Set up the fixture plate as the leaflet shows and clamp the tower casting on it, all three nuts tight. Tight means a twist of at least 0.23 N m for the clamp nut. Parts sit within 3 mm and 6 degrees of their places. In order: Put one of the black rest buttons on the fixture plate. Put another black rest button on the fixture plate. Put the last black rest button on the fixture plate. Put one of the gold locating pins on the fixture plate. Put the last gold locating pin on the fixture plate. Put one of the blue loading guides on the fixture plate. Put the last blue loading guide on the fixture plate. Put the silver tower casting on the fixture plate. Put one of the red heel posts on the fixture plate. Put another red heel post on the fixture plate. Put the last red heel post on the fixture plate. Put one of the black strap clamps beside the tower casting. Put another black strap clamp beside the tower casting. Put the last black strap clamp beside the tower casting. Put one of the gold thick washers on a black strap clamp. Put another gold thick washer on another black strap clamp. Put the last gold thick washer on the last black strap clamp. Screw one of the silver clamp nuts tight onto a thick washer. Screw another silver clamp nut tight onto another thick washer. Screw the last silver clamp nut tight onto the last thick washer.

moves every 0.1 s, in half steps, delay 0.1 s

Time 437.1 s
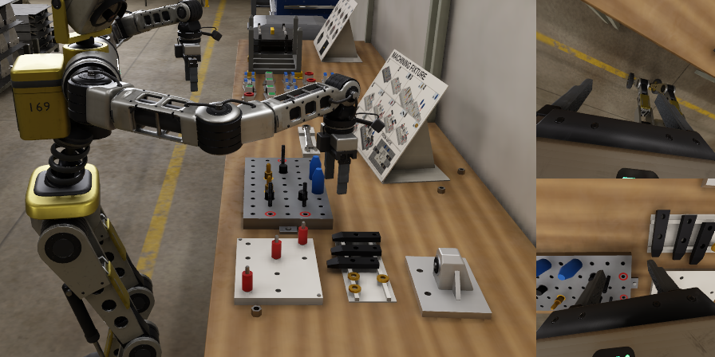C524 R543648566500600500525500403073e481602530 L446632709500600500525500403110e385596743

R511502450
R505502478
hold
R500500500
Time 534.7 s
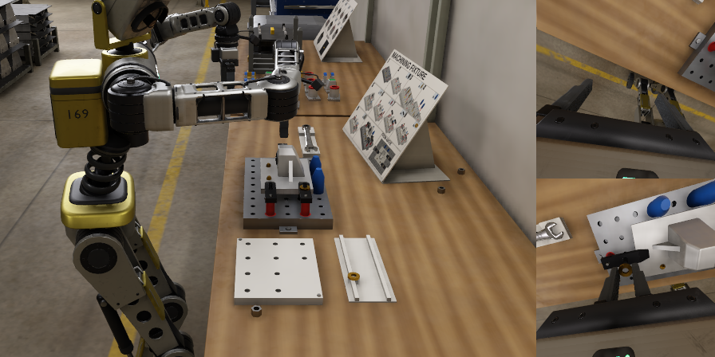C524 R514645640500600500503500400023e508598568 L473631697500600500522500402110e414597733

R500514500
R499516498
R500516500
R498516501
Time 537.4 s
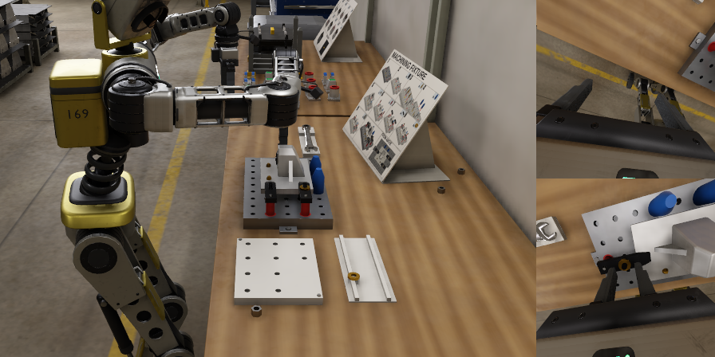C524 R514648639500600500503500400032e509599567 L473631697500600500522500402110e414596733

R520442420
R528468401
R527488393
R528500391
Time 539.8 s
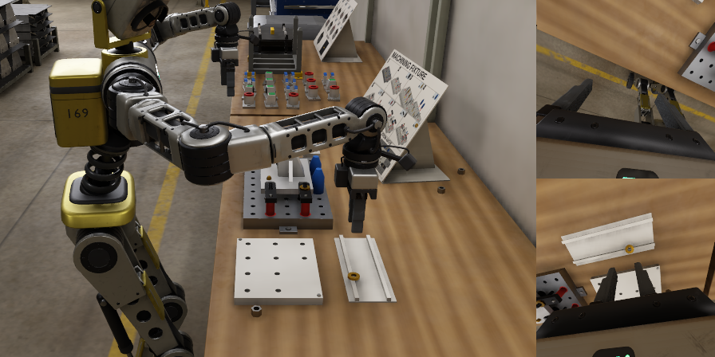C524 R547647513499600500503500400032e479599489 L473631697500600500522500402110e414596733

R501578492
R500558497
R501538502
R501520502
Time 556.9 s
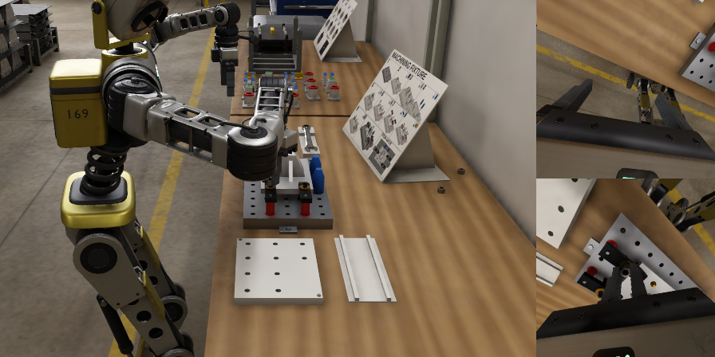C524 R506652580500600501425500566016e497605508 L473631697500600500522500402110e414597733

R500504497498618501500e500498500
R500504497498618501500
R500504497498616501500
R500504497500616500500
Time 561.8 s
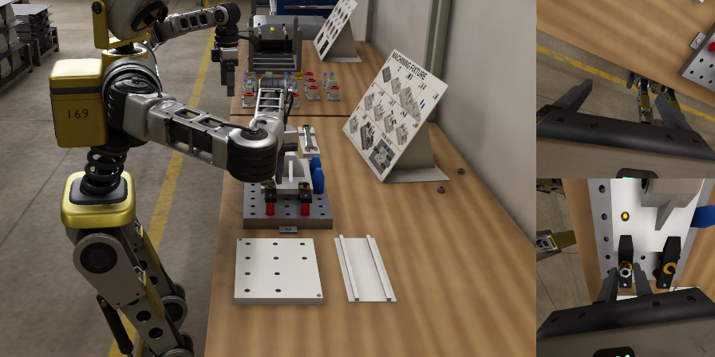C524 R506652579500600500593500537026e497606508 L473631697500600500522500402110e414597733

R500500500500382500500
R500500500500380500500
R500500500500380500500e500496500
R500500500500382500500
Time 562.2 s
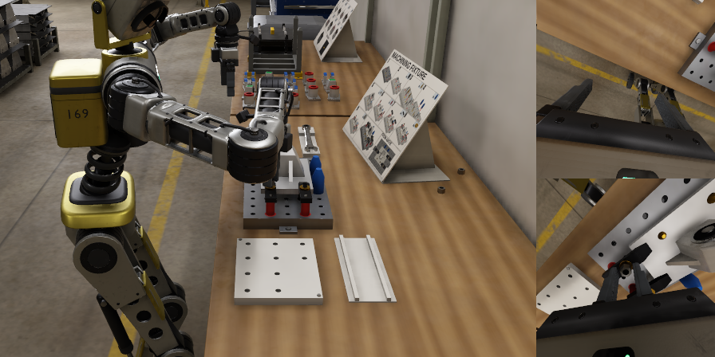C524 R506652579500600500531500595026e497606508 L473631697500600500522500402110e414597733

R500500500500382500500
R500500500500382500500
R500500500500408500500
R500500500500454500500
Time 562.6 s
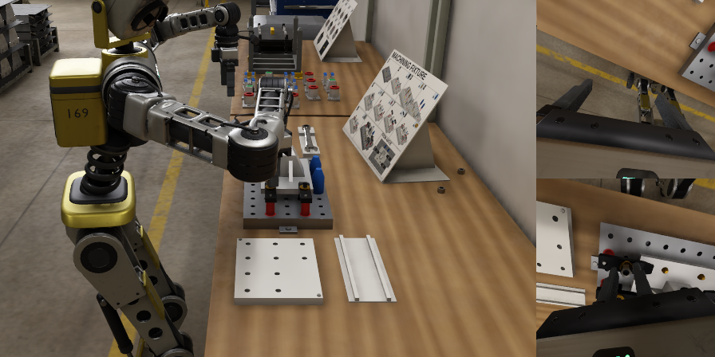C524 R506652579500600500447500585026e498606508 L473631697500600500522500402110e414596733

R500500500500488500474
hold
hold
hold
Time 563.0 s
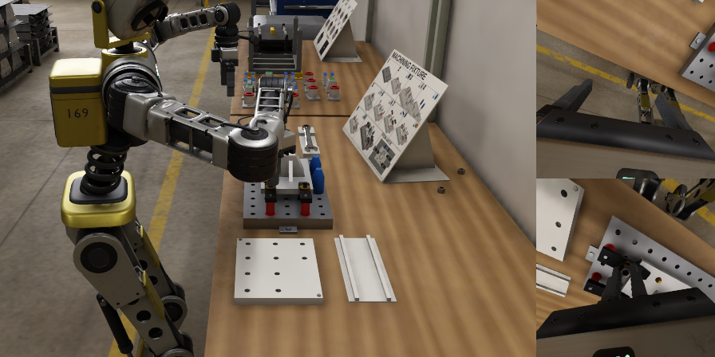C524 R506652579500600500431500572016e498606508 L473631697500600500522500402110e414596733

hold
hold
R502500499500548500500e499494496
R502500499500598500500
R502500499500618500500
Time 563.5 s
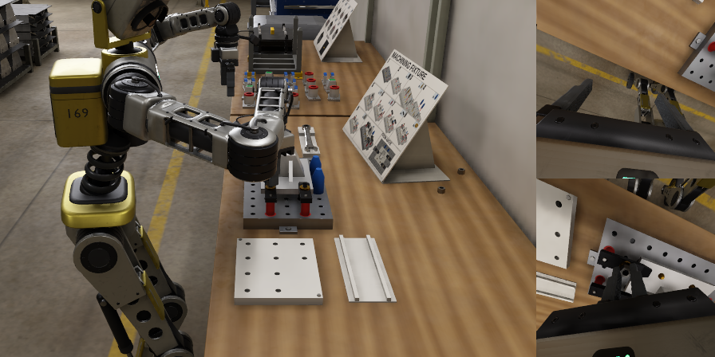C524 R506652579500600500450500587016e498605508 L473631697500600500522500402110e414596733

R502500499500618500500
R502500499499618498500
R502500499499620498500e501498502
R502500499500620500500
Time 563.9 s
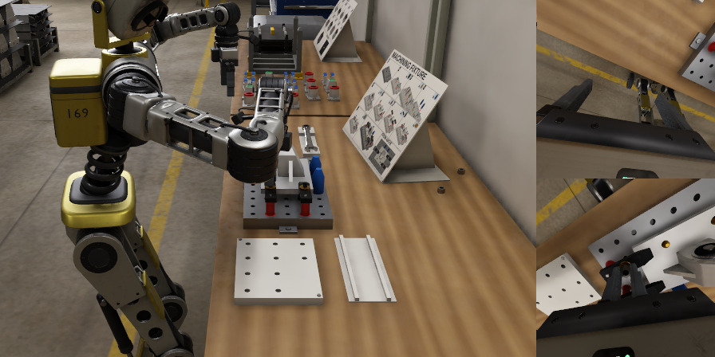C524 R506652579500600500534500594016e497606508 L473631697500600500522500402110e414596733

R502500499500620500500
R502500499499620498500
R502500499500618500500
R502500499500618500500e500496500
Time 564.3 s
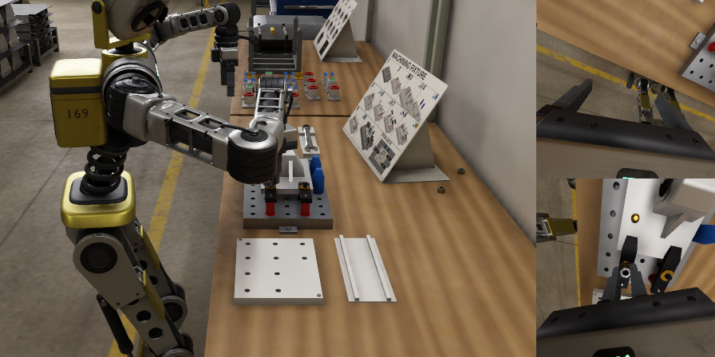C524 R506652579500600500594500534016e497606508 L473631697500600500522500402110e414596733

R500500497500620500500
R500500497500620500500
R500500497498618501500
R500500497498618501500
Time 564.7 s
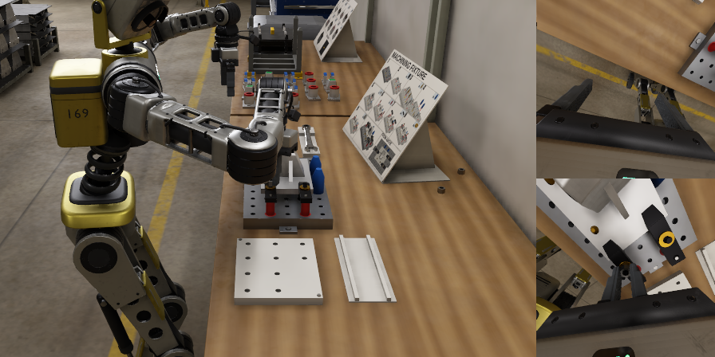C524 R506652579500600501587500450016e497607508 L473631697500600500522500402110e414596733

R500500497500620500500
R500500497500620500500e499498498
R500500497498618501500
R500500497500618500500
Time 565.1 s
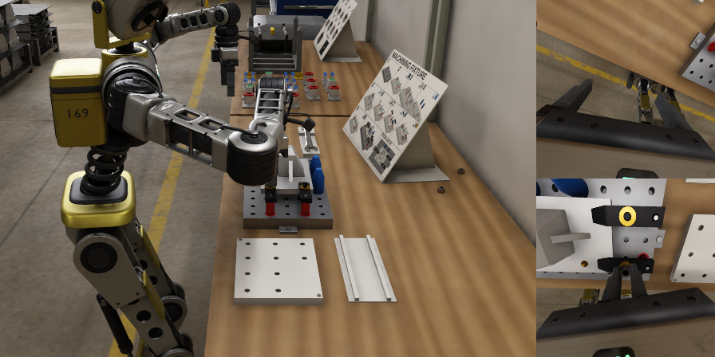C524 R506652579500600500517500402016e497607508 L473631697500600500522500402110e414596733

R500500497500620500500
R499500498500620500500
R500500500500618500500e501500502
R500500500500618500500
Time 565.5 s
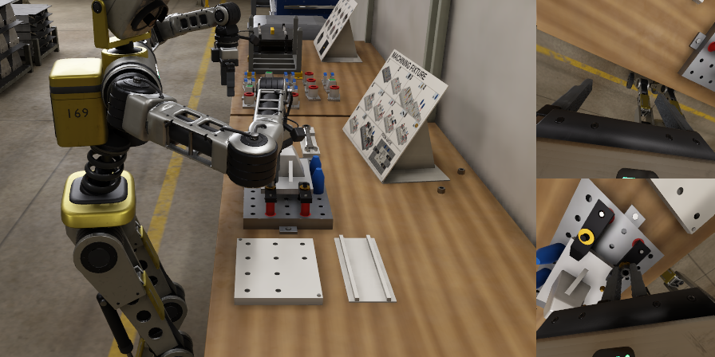C524 R506652579500600500436500424016e497608508 L473632697500600500522500402110e414596733

R500500500500610500500
R502500499500570500500
R502500499500526500500
hold
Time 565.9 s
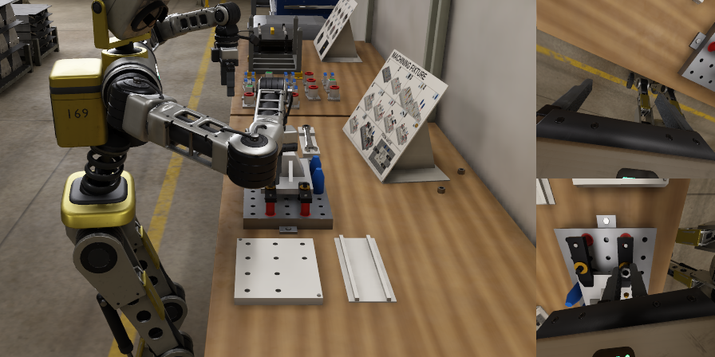C524 R506652579500600500403500477016e497609509 L473631697500600500522500402110e414596733

hold
R500500500500500500515
R500500500500500500510
R500500500
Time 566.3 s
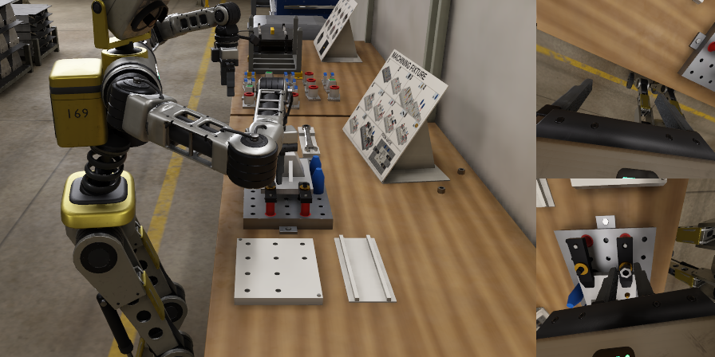C524 R506652579500600500403500478031e497609509 L473631697500600500522500402110e414596733

hold
R500500500500474500500
R500500500500428500500
R500500500500394500500e500490497
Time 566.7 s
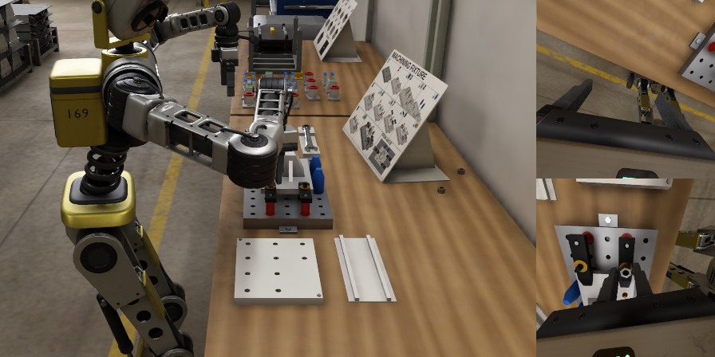C524 R506652579500600500407500464026e497609509 L473631697500600500522500402110e414596733

R500500500500382500500
R500500500500382500500
R499500498500382500500
R500500500500382500500
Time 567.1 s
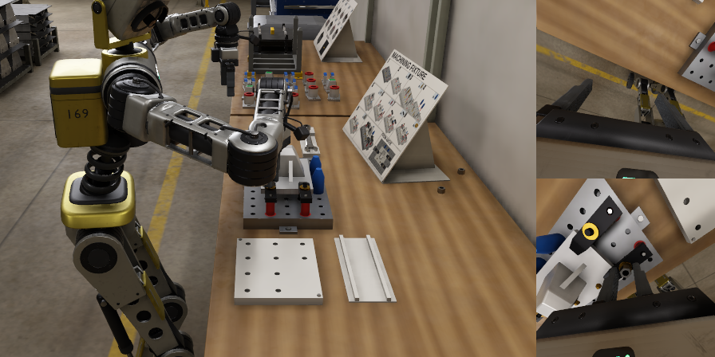C524 R506652579500600500466500406026e497607508 L473631697500600500522500402110e414597733

R500500500498382501500
R500500500498382501500
R500500500500382500500e500494500
R500500500500382500500
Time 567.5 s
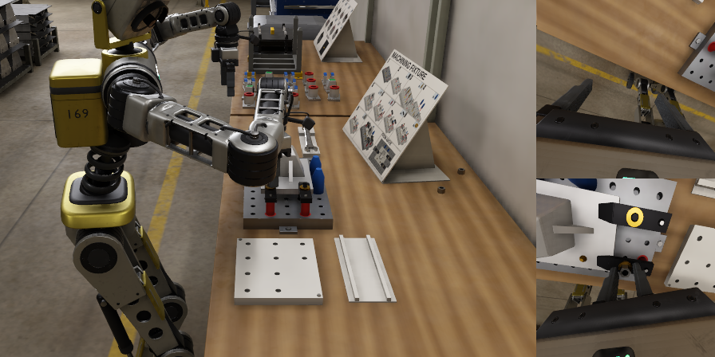C524 R506652579500600500550500414026e497608508 L473631697500600500522500402110e414596733

R500500500500380500500
R500500500500380500500
R500500500500382500500e500490497
R500500500500382500500
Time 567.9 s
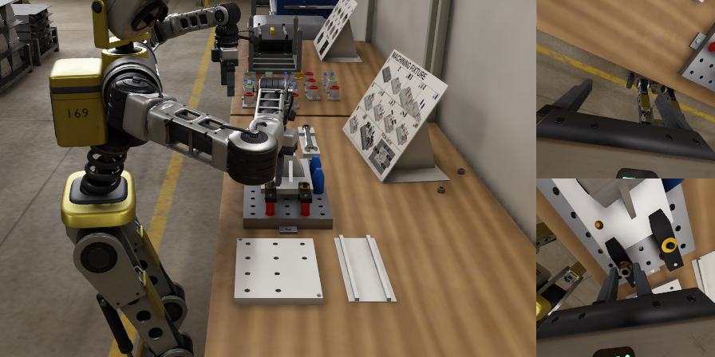C524 R506652579500600500599500484026e497607508 L473631697500600500522500402110e414596733

R500500500500382500500
R500500500500382500500
R500500500500382500500
R500500500500382500500
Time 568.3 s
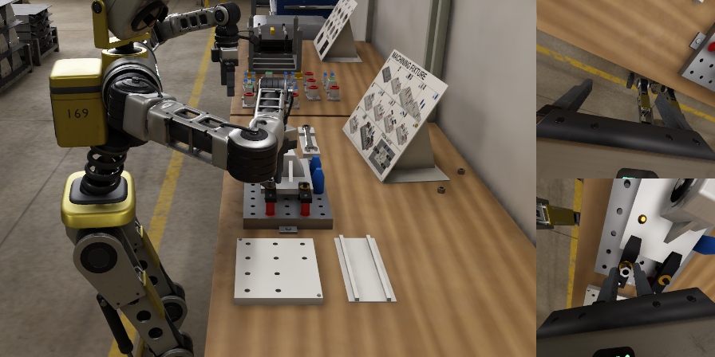C524 R506652579500600500576500565026e497606508 L473631697500600500522500402110e414596733

R500500500500382500500
R500500500500382500500e501492502
R500500500500382500500
R500500500502382499500
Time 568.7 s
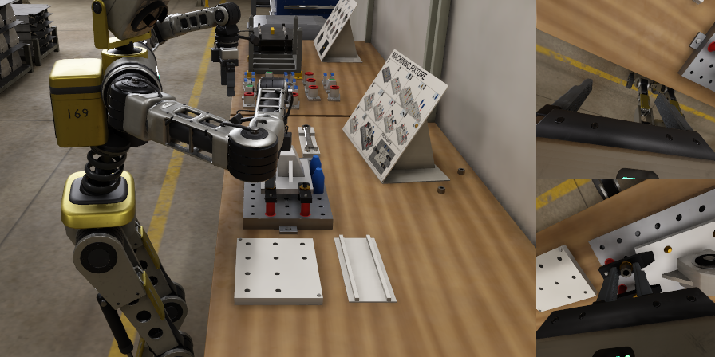C524 R506652579500600500499500600026e498605508 L473632697500600500522500402110e414596733

R500500500500382500500
R500500500500408500500
R500500500500454500500
R500500500500488500474
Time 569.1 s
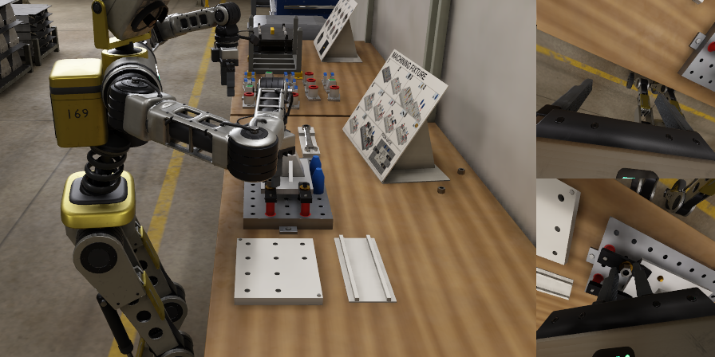C524 R506652579500600500433500574026e498605508 L473631697500600500522500402110e414596733

hold
hold
hold
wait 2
R502500499500548500500
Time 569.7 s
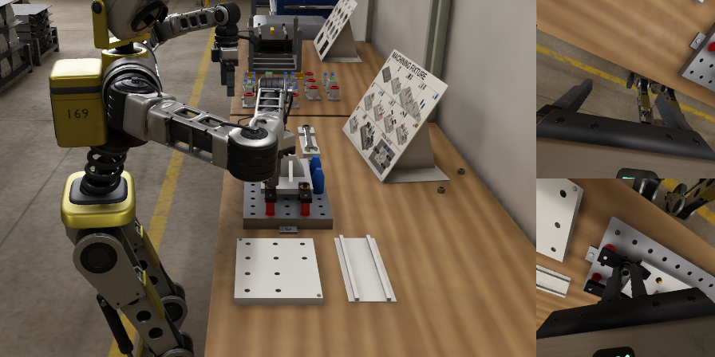C524 R506652579500600500431500573016e498605508 L473631697500600500522500402110e414596733

R502500499500596500500
R502500499500616500500e500494500
R502500499500618500500
R502500499500620500500
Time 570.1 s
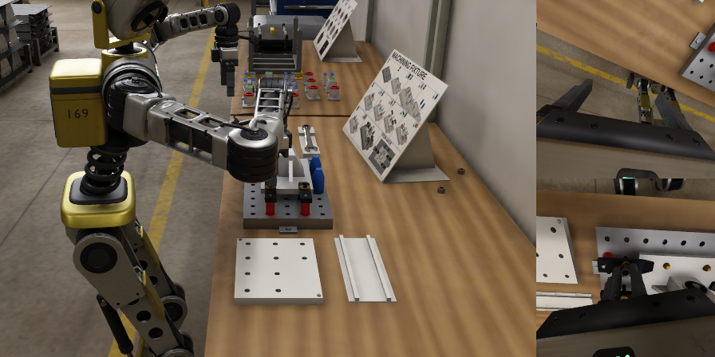C524 R506652579500600500480500598016e497605508 L473631697500600500522500402110e414597733

R502500499500620500500
R502500499500618500500
R502500499500618500500
R502500499500620500500
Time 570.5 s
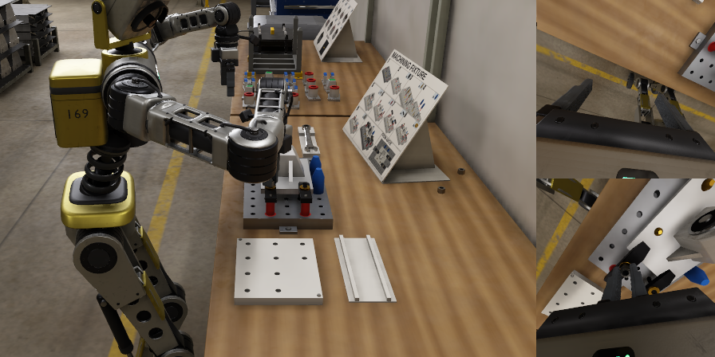C524 R506653579500600500562500578016e497606508 L473631697500600500522500402110e414597733

R502500499500620500500e500496500
R500500497500618500500
R500500497500618500500
R500500497500618500500
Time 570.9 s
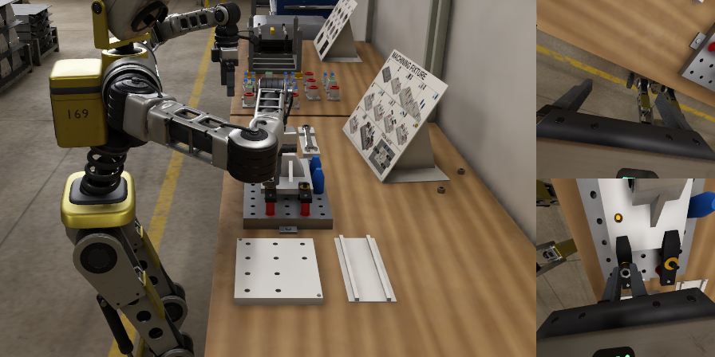C524 R506653580500600500600500503016e497606508 L473631697500600500522500402110e414597733

R500500497500620500500
R500500497500620500500
R500500497500618500500
R500500497500618500500e500494500
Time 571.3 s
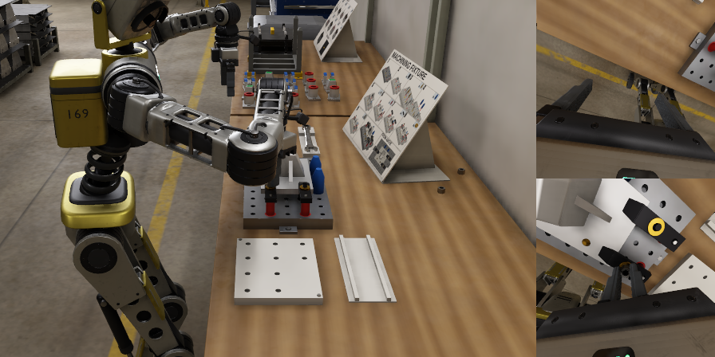C524 R506653580500600500566500425016e497607508 L473631697500600500522500402110e414597733

R500500497500618500500
R499500498500620500500
R499500498500620500500
R499500498500618500500
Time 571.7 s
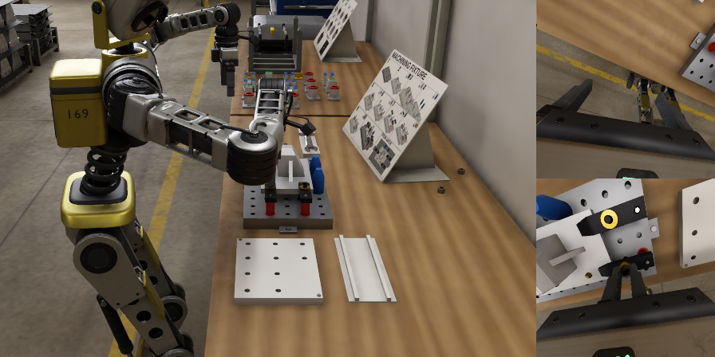C524 R506653579500600500485500401016e497607508 L473631697500600500522500402110e414597733

R499500498500618500500
R500500500500618500500
R500500500500610500500e500500500
R500500500500570500500
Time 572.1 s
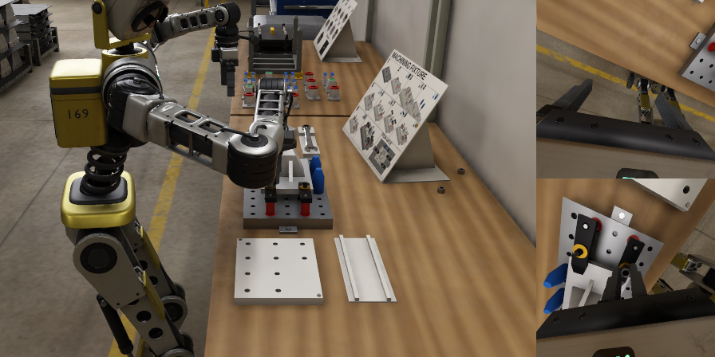C524 R506653579500600500415500448016e497609509 L473631697500600500522500402110e414597733

hold
R500500500500504500500
hold
hold
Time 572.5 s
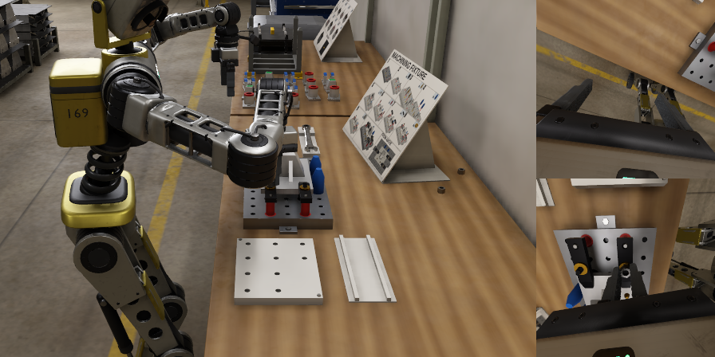C524 R506653579500600500403500477016e497608509 L473631697500600500522500402110e414596733

R500500500500500500514
R500500500500500500510
hold
hold
R500500500500492500500
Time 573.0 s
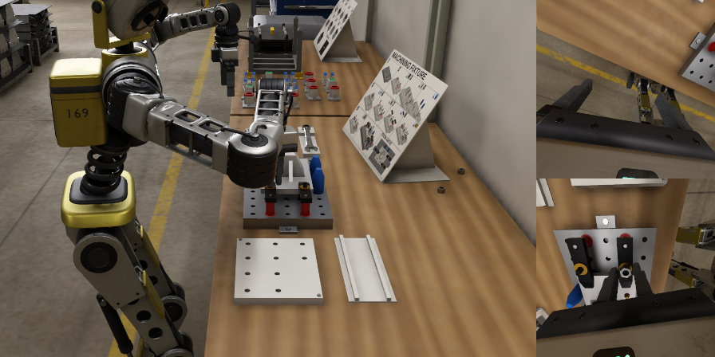C524 R506653579500600500403500477026e497609509 L473631697500600500522500402110e414596733

R500500500500452500500
R500500500500408500500
R500500500500386500500
R500500500500382500500
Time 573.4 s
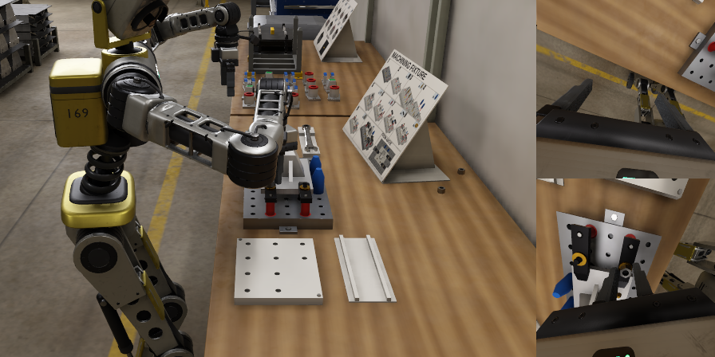C524 R506653579500600500416500445026e497609509 L473631697500600500522500402110e414596733

R500500500500382500500e500490497
R500500500500382500500
R500500500498382501500
R500500500498382501500
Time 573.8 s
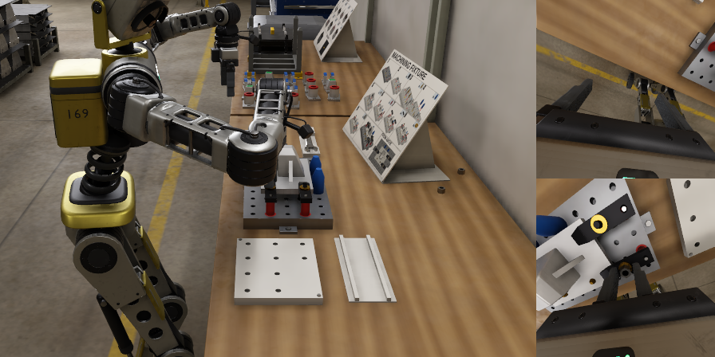C524 R506653579501600500488500401026e497607508 L473632697500600500522500402110e414597733

R500500500500382500500
R500500500500382500500
R500500500500380500500
R500500500500380500500e500492500
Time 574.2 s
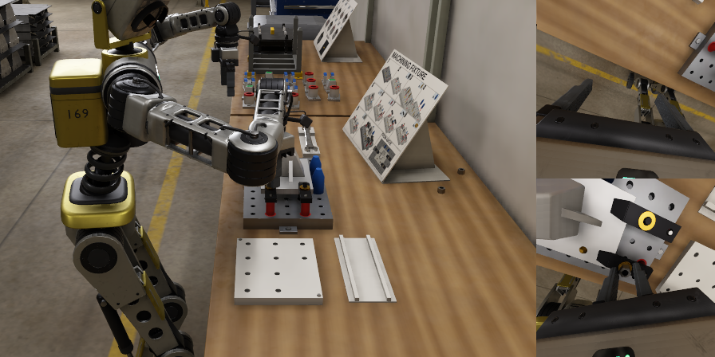C524 R506653579500600500568500427026e497607508 L473631697500600500522500402110e414596733

R500500500500382500500
R500500500500382500500
R500500500500382500500
R500500500500382500500
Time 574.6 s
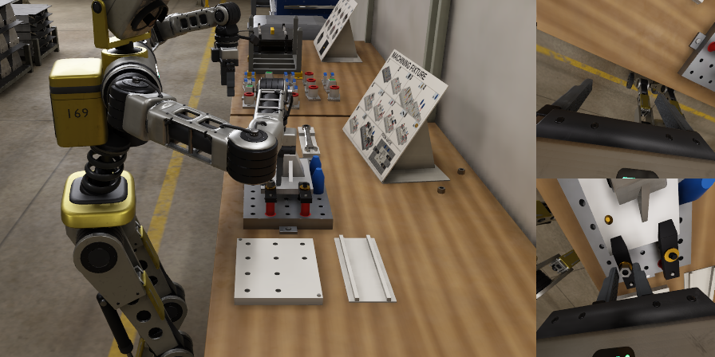C524 R506653579500600500600500506026e497607508 L473631697500600500522500402110e414596733

R500500500500382500500
R500500500500382500500e500492497
R500500500500382500500
R500500500499382498500
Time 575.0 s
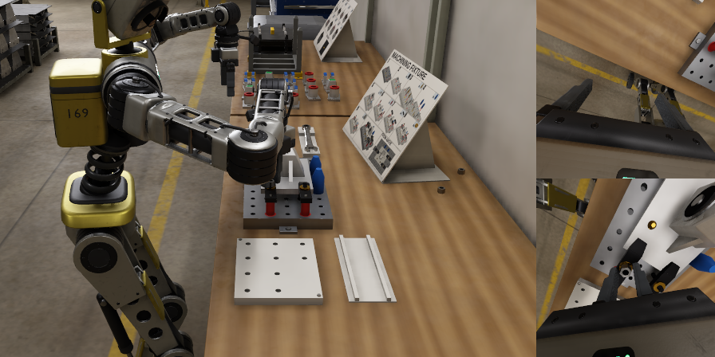C524 R506653579500600500560500580026e497606508 L473632697500600500522500402110e414596733

R500500500499382498500
R500500500500382500500
R500500500500382500500
R500500500500390500500e500494500
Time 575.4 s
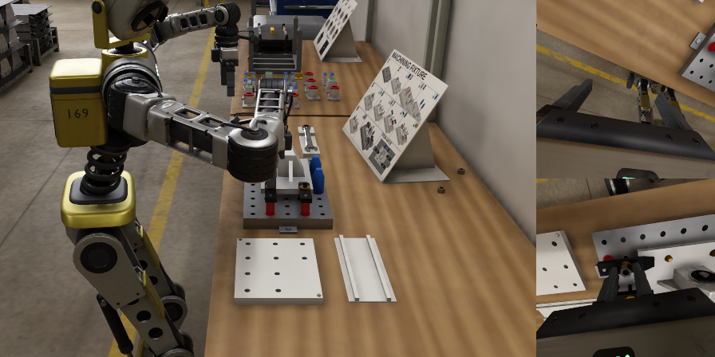C524 R506653579500600500477500597026e498606508 L473631697500600500522500402110e414596733

R500500500500430500500
R502498499500474500474
hold
R502500499
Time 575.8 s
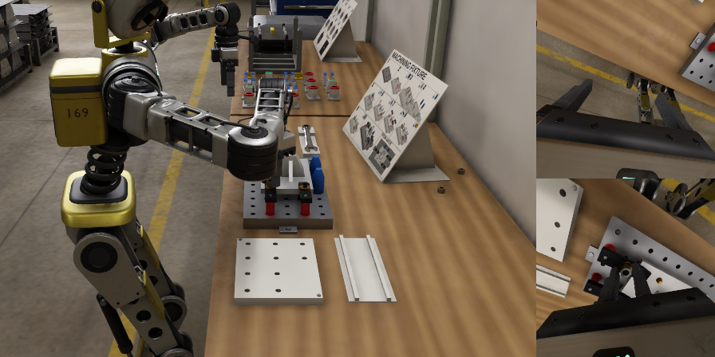C524 R506653579500600500431500572016e497605508 L473631697500600500522500402110e414596733

hold
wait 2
R502500499500548500500
R502500499500598500500
R502500499500618500500
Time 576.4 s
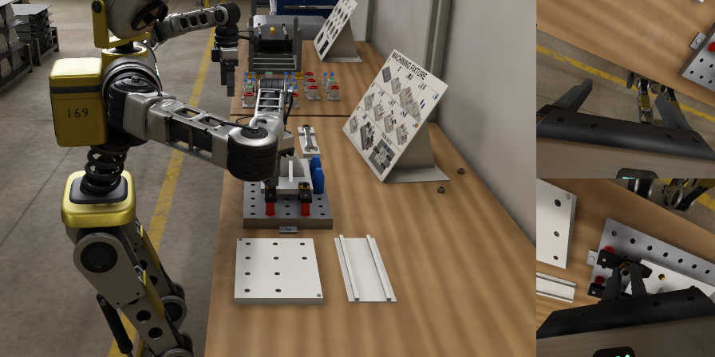C524 R506653579500600500449500586016e497605508 L473631697500600500522500402110e414596733

R502500499500620500500e500500500
R502500499500620500500
R502500499500620500500
R502500499500620500500
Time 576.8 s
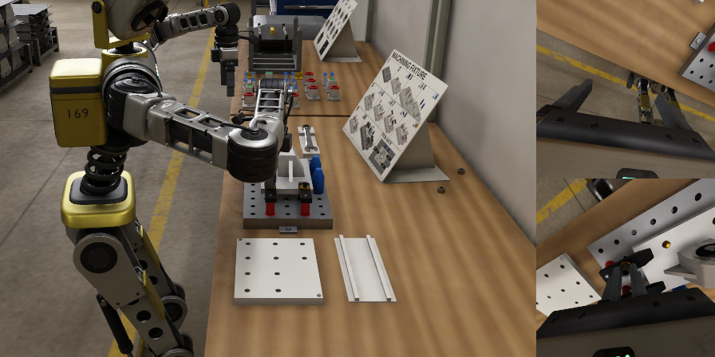C524 R506653579500600500533500594016e497606508 L473632697500600500522500402110e414596733

R502500499500620500500e500498500
R502500499500620500500
R502500499500620500500
R502500499500620500500
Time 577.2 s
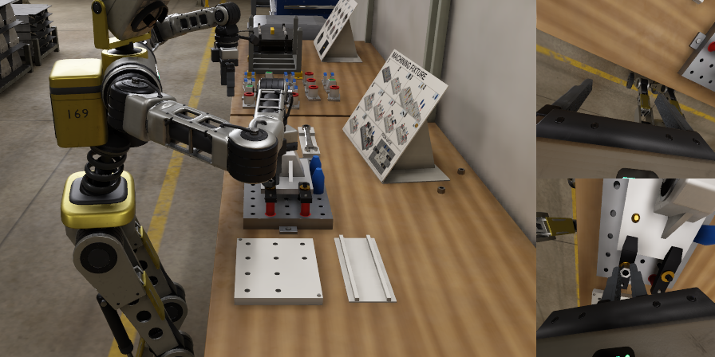C524 R506653579500600500594500535016e497606508 L473631697500600500522500402110e414597733

R502500499500620500500
R502500499500620500500e500496500
R502500499500620500500
R502500499500620500500
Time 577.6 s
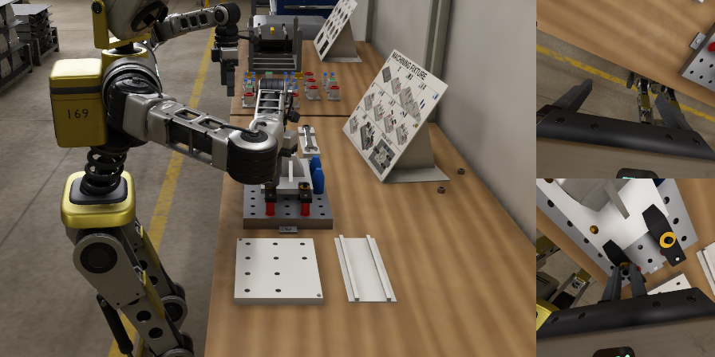C524 R506653579500600500587500451016e497607508 L473631697500600500522500402110e414596733

R502500499500620500500
R502500499500620500500
R502500499500620500500
R502500499500620500500
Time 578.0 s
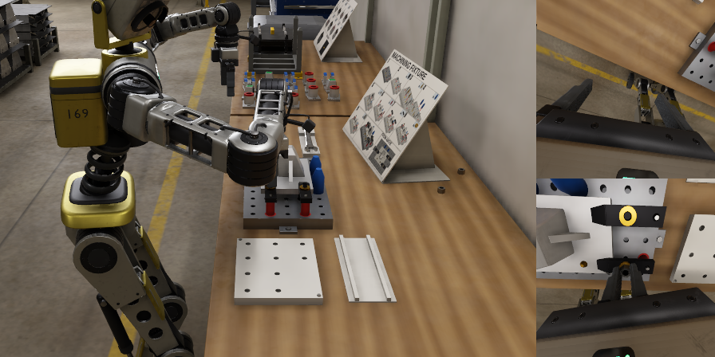C524 R506653579500600500518500402016e497608508 L473631697500600500522500402110e414596733

R502500499500620500500e500498500
R502500499500620500500
R502500499500618500500
R502500499500618500500
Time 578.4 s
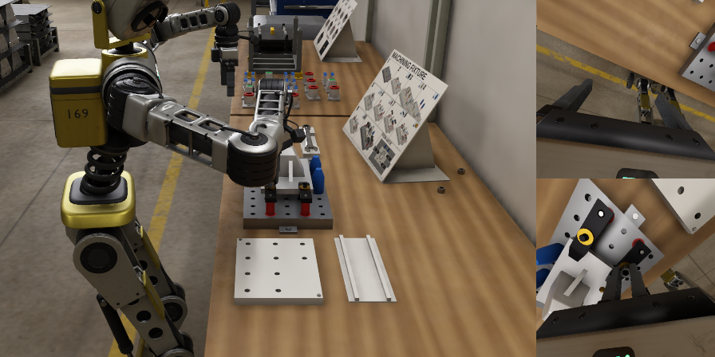C524 R506653579500600500436500424016e497608508 L473631697500600500522500402110e414596733

R502500499500610500500
R502500499500570500500
R502500499500528500500
hold
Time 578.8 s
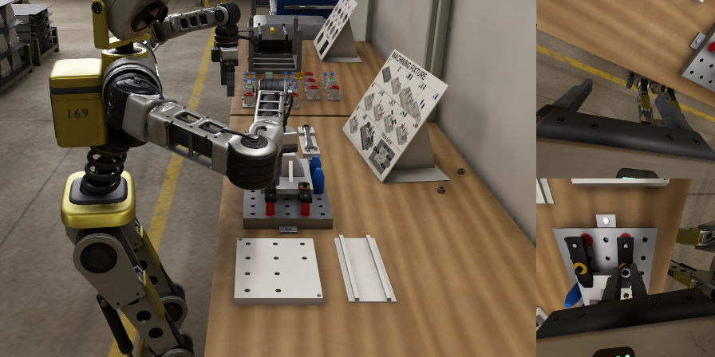C524 R506653579500600500403500476016e497609509 L473631697500600500522500402110e414596733

hold
R502500499500498500514
R502500499500498500510
hold
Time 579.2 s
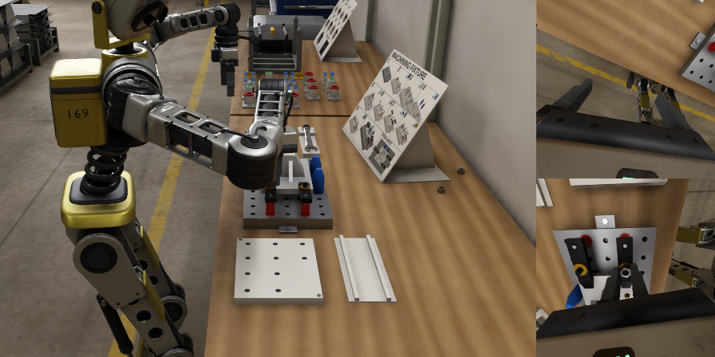C524 R506653579500600500403500477030e497609509 L473631697500600500522500402110e414596733

hold
R498500501500492500500
R500500500500452500500e500490497
R500500500500408500500
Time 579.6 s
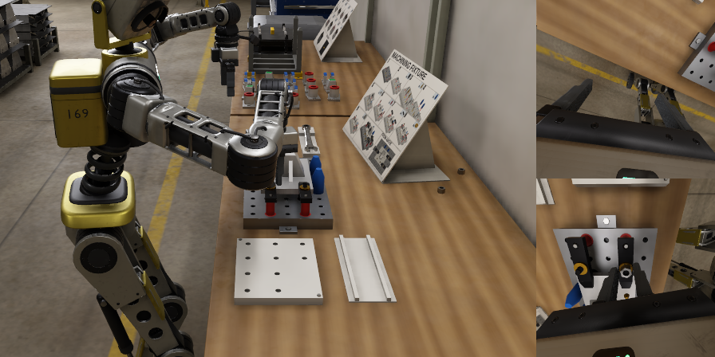C524 R506653579500600500404500471026e497609508 L473631697500600500522500402110e414596733

R500500500500386500500
R500500500500382500500
R500500500500382500500
R500500500500382500500
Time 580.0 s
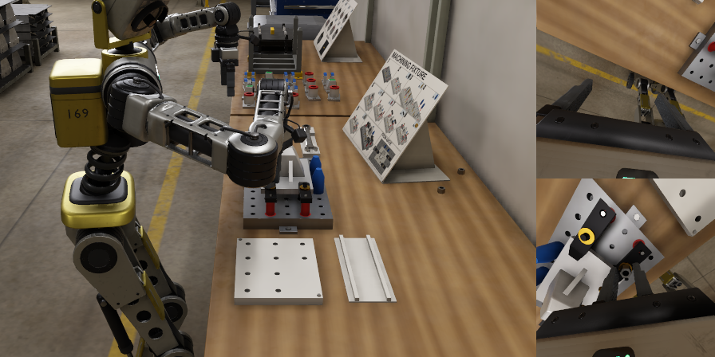C524 R506653579500600500456500410026e497608508 L473631697500600500522500402110e414596733

R500500500500382500500
R500500500500382500500e500490497
R500500500500382500500
R500500500500382500500
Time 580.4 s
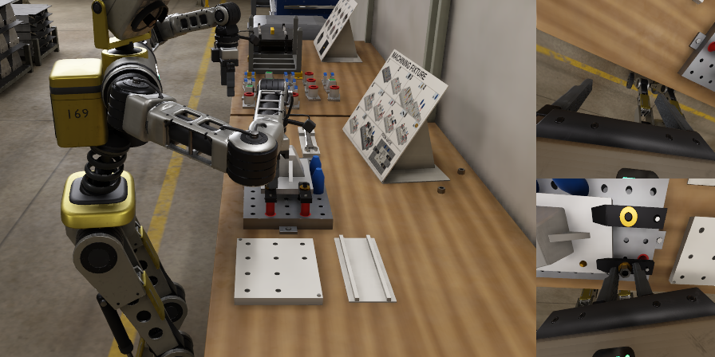C524 R506653579500600500541500409026e497607508 L473632697500600500522500402110e414596733

R500500500500382500500
R500500500500380500500
R500500500500380500500
R500500500500382500500
